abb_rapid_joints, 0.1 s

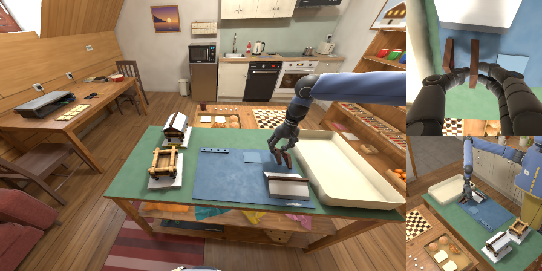R joints 116 56 -122 114 -76 8 57, 681 -413 916, 1 0 -100, 3 100 0, 13, tips 0 -19 176, 15 16 178, -15 16 178. Torso joints 651. Base. Camera 141 -34 1478, 76 5 -65, 4 -100 -3
MoveAbsJ [115.8,55.9,-122.1,114.1,-75.6,7.6,56.7], vmax, fine, tool0;
g_MoveTo 12.6;
Set_thumb [0.0,-18.7,176.0];
Set_index [15.2,16.5,177.5];
Set_middle [-15.2,16.4,177.8];
Set_torso [651.1];
Set_base [0.0,0.0,0.0];

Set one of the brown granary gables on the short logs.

MoveAbsJ [116.2,52.8,-120.7,116.5,-76.3,8.9,55.5], vmax, fine, tool0;
g_MoveTo 0.1;
Set_thumb [0.0,-5.8,170.8];
Set_index [15.2,7.5,174.0];
Set_middle [-15.2,6.1,174.0];
